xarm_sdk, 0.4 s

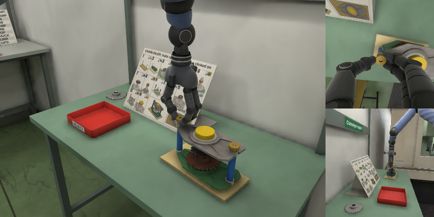R 300 -715 157, -1 0 -100, -58 -81 0, 18, tips 0 -20 175, 15 20 177, -15 20 177. Base. Camera -477 -731 562, 90 8 -44, 9 -100 0
arm.set_servo_cartesian([299.6, -714.7, 157.3, 179.8, 0.3, -35.5])
arm.set_gripper_position(99)
arm.move_thumb(0.0, -20.3, 175.1)
arm.move_index(15.2, 20.3, 177.4)
arm.move_middle(-15.2, 19.5, 176.9)
base.move(0.0, 0.0, 0.0)

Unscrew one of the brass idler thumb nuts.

arm.set_servo_cartesian([298.2, -714.4, 157.8, 180.1, 0.0, 2.4])
arm.set_gripper_position(17)
arm.move_thumb(0.0, -3.6, 168.1)
arm.move_index(15.2, 4.4, 171.6)
arm.move_middle(-15.2, 6.1, 172.0)
